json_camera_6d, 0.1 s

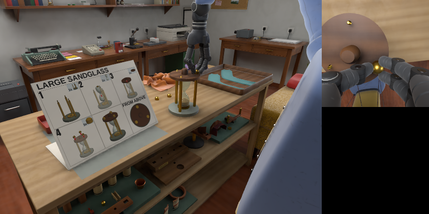R 164 -177 999, 0 90 43, 84 -23 48, 9, tips 0 -15 175, 15 15 177, -15 17 177. Base. Camera 493, -1 -90 -44
{"arm": {"position": [0.164, -0.177, 0.999], "rotation": [-0.537, -0.367, 0.760, 0.844, -0.233, 0.483], "gripper": 0.009, "thumb": [0.000, -0.015, 0.175], "index": [0.015, 0.015, 0.177], "middle": [-0.015, 0.017, 0.177]}, "base": [0.000, 0.000, 0.000]}

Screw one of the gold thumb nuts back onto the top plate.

{"arm": {"position": [0.164, -0.177, 0.998], "rotation": [-0.492, -0.374, 0.786, 0.871, -0.219, 0.440], "gripper": 0.000, "thumb": [0.000, 0.012, 0.160], "index": [0.015, -0.008, 0.166], "middle": [-0.015, -0.006, 0.167]}, "base": [0.000, 0.000, 0.000]}
